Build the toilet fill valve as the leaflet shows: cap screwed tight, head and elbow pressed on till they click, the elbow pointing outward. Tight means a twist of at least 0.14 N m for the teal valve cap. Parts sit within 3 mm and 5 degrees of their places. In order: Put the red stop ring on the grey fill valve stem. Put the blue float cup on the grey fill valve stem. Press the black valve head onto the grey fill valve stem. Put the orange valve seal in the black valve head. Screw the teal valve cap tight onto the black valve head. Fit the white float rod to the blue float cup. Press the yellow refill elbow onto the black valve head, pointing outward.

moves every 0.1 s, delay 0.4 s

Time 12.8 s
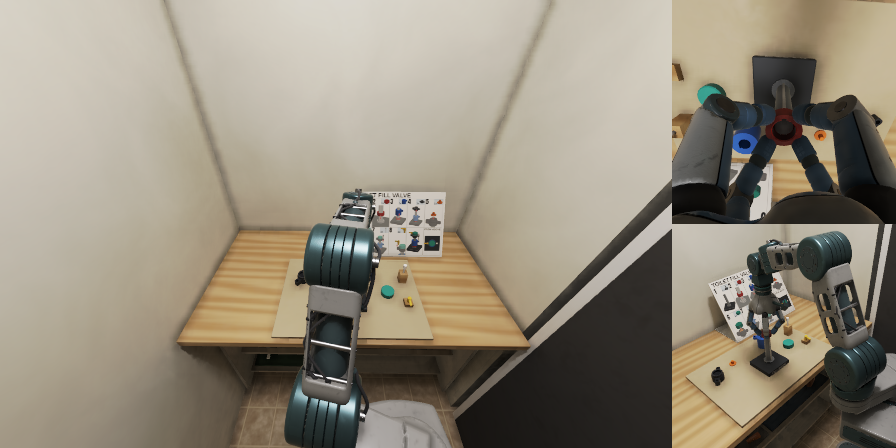C537 R514645379499600502426498568032t500474656i526500657m500526657r474500657e502560309

Ri464502477r536502477
Ri464502478r536502478
Ri464502478r536502478
R500501500i464502478r536502478
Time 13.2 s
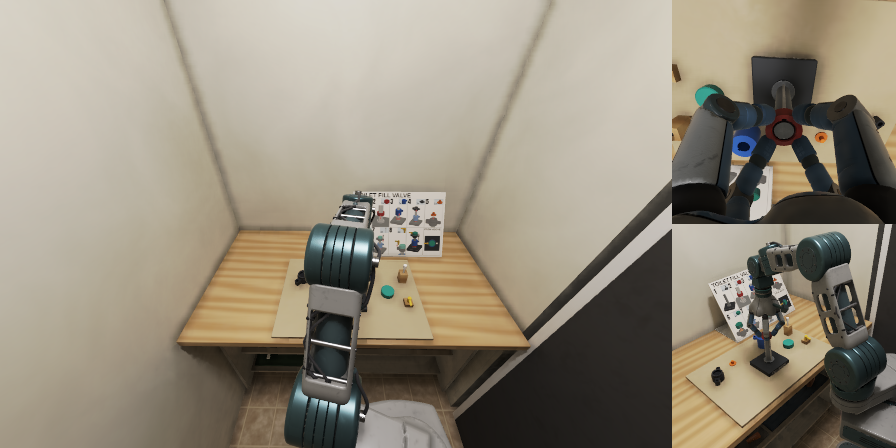C537 R514647379499600502426497568032t500474656i526500657m500526657r474500657e502560310

R500507500i464502478r536502478
R500513499i464502478r536502478
R500520499i464502478r536502478
R500526499t500520491i464502478r536502478
R500529499i464502478r536502478
R500529499i464502477r536502477
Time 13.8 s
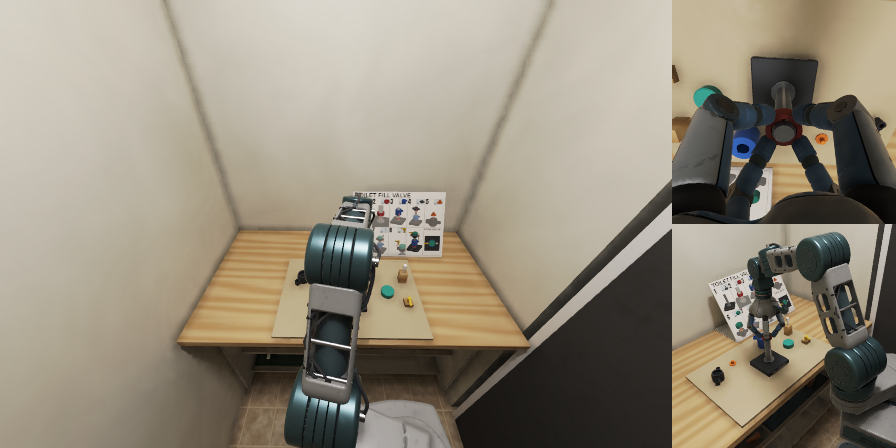C537 R514649379499600502426498568032t500474656i526500657m500526657r474500657e502561310

R500528499i464502477r536502477
R500526499i464502477r536502477e501511509
R500520499i464502477r536502477
R500513499500500500500i464502477r536502477
